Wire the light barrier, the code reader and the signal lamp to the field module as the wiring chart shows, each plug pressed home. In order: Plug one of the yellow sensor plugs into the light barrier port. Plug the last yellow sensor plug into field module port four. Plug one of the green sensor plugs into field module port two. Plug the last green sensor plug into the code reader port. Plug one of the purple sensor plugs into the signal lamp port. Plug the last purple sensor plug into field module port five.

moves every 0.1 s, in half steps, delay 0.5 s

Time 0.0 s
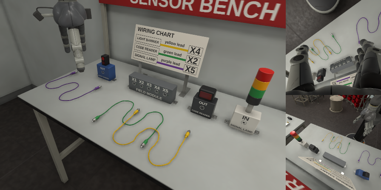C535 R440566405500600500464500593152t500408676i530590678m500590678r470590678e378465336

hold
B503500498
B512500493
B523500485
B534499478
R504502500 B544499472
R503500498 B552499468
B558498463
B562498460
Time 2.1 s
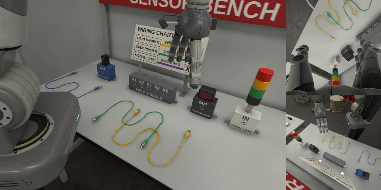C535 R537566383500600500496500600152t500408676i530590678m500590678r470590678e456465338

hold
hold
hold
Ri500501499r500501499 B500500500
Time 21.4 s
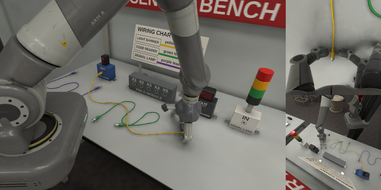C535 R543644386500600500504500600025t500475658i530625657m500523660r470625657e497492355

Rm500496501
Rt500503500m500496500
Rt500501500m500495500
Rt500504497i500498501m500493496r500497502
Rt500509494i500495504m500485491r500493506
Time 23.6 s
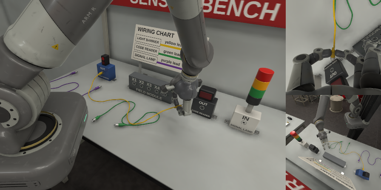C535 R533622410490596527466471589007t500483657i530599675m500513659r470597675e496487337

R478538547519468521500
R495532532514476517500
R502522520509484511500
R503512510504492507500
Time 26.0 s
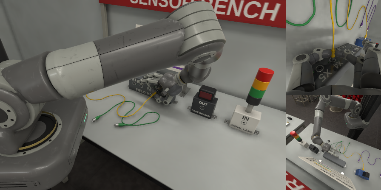C535 R514632444441571539441429539007t500483657i530596676m500513659r470595676e522528342

R498498497
R497498495
hold
hold
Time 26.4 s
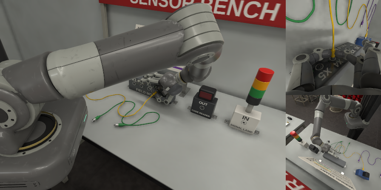C535 R515632445441571539441429539006t500483657i530596676m500513659r470595676e522529343

hold
hold
Rt500507496m500489494
Rt500499500m500499500
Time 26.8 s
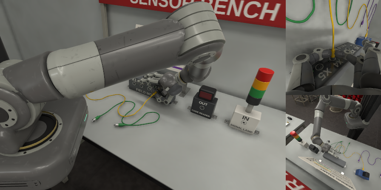C535 R515632445442571540441429539006t500483657i530596676m500513659r470595676e522528342

Rt500498500m500501500
Rt500497500m500502500
Rt500497499m500503499
R499500498t500493500i500508496m500508500r500509496
Ri500517490m500508500r500516492
Rt500496501i500517490r500521488
Ri500516489r500519488
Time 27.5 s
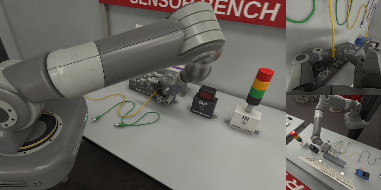C535 R515632444441571540441429539010t500481657i530596676m500515660r470595676e522528342

Ri500514489r500514489
R504494495i500511491r500509493
R510486490r500504496
R511480482496504497500r500505496
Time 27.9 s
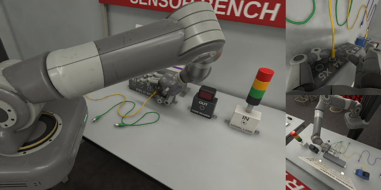C535 R515632444441571540441429539023t500476657i530606671m500522660r470605671e522528342

R505478476493514492500r500504496
R494478473489528485500i500501499r500504496
R484480472482540480500r500502498e450392485
R478484473477548479500e430378510
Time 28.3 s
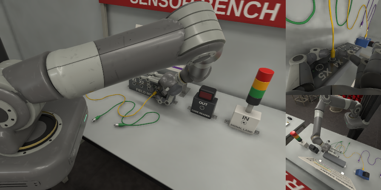C535 R515631444441571540441429539025t500475658i530622659m500523660r470620661e522527341

R471484477475550480500e413380533
R468486477473550481500
R467486477472546483500
R466488480473544488500e398424567
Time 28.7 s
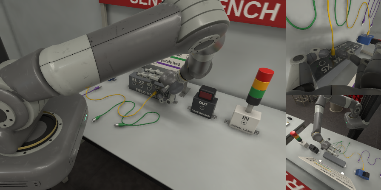C535 R516627438454578543443437553025t500475658i530624657m500523660r470624657e515511336

R464490481470546492500e404442566
R461490480469546494500e409458563
R457490481468546495500e419470555
R452492481464548497500e434482551
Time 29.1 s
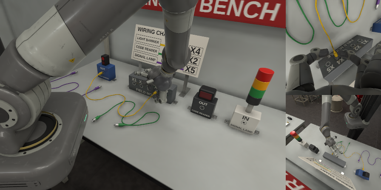C535 R511625434479589540458455579025t500475658i530625657m500523660r470625656e500492343

R450492480466552501500
R441494476474558503500
R431496472486564503500
R428496470494568501500
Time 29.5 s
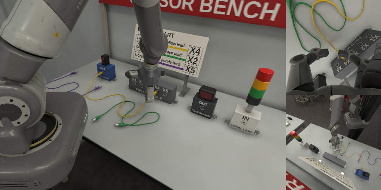C535 R502622428497598521492478597025t500475658i530625657m500523660r470625656e475477359

R428498470498568501500
R425500473498568501500
R428502474498568501500
R431504475498570501500
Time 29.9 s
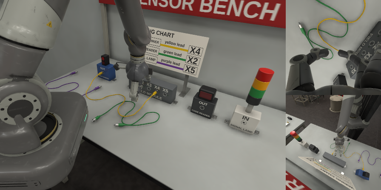C535 R490621423500600502534498594025t500475658i530625657m500523660r470625656e463474365

R434504477500570500500
R438506480500568500500
R444510481500568500500
R450512485501570502500
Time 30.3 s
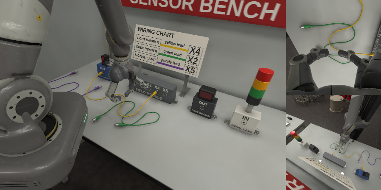C535 R474620417500600500577500563025t500475658i530625657m500523660r470625656e452469364

R459512489501568502500
R469514490500564500500
R477514492498556501500
R486512496500546500500
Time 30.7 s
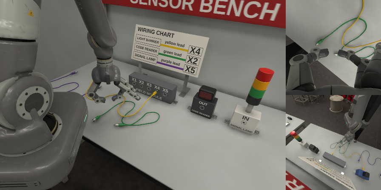C535 R461621412500600500598500521025t500475658i530625657m500523660r470625656e445468364

R494510497500536500500
R496506497500524500500
R498504501500516500500
hold
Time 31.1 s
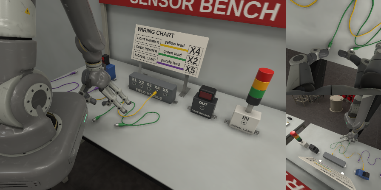C535 R451625409500600500593500464025t500475658i530625657m500523660r470625656e438468366

hold
hold
hold
hold
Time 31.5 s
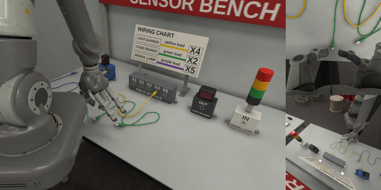C535 R450627409500600500582500442025t500475658i530625657m500523660r470625656e436469368

R499512498
R499526498
R501538497
R502544499
R499542498503500501500
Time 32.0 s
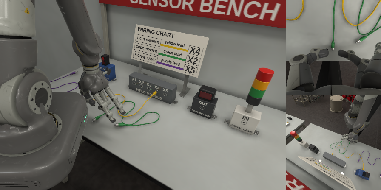C535 R450627409500600500581500441025t500475658i530625657m500523660r470625656e436469368

R497534499
R500528500
R500526500
R500522500
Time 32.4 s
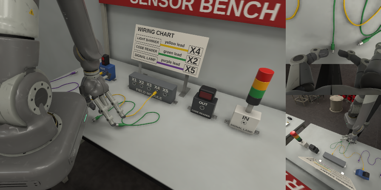C535 R450635409500600499581500441025t500475658i530625657m500523660r470625656e439473376

R499518498
R500512500i500497503
hold
R500504500
